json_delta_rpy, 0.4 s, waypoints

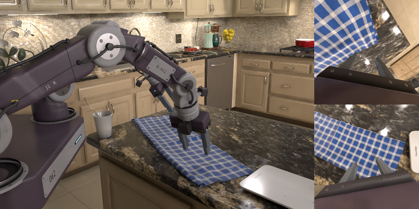R 506 191 70, 20 35 -91, 86 -51 0, 64. L 442 652 80, 49 23 -84, 28 87 41, 64. Camera 409 -694 480, -3 96 -28, 100 2 -3

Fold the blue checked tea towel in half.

{"right": {"position": {"x": -41.2, "y": 61.4, "z": -1.6}, "rotation": {"roll": -3.4, "pitch": 2.0, "yaw": -33.6}}, "left": {"position": {"x": 29.4, "y": -83.5, "z": -1.6}, "rotation": {"roll": 10.2, "pitch": 15.3, "yaw": -41.8}}}
